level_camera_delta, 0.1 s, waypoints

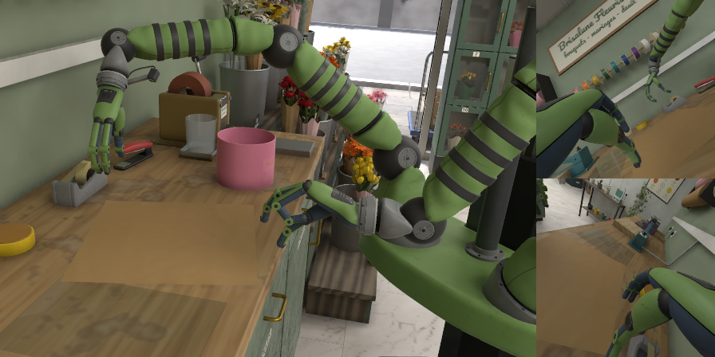R -313 409 1084, 0 100 0, -12 0 -99, 86, tips 15 -10 143, 23 91 144, 6 91 144. L 37 432 844, -76 63 14, 62 78 -13, 24, tips 16 -11 146, 15 -65 144, 6 -35 81. Camera 1426, 2 37 93, 100 -6 0

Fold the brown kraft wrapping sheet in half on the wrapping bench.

R485537480500498500499t500500500i500500500m501500500 L524530544505502519496t499497500i500501500m500501499
